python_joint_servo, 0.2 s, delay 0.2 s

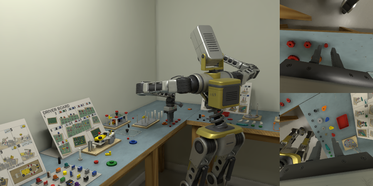R joints 100 75 -71 112 -76 116 18, 352 -352 321, 0 0 -100, 38 -92 0, 33. L joints 81 32 -104 109 -104 75 102, 375 90 47, 0 0 -100, -37 93 0, 29. Torso joints 445. Base. Camera -1186 1163 629, 87 -46 -19, -47 -88 -2
right.servo_j([1.741, 1.305, -1.233, 1.947, -1.326, 2.017, 0.311])
right.gripper.move(0.033)
left.servo_j([1.413, 0.551, -1.809, 1.909, -1.812, 1.312, 1.780])
left.gripper.move(0.029)
torso.move(0.445)
base.move(0.000, 0.000, 0.000)

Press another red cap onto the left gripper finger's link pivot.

left.servo_j([1.388, 0.538, -1.824, 1.885, -1.841, 1.298, 1.781])
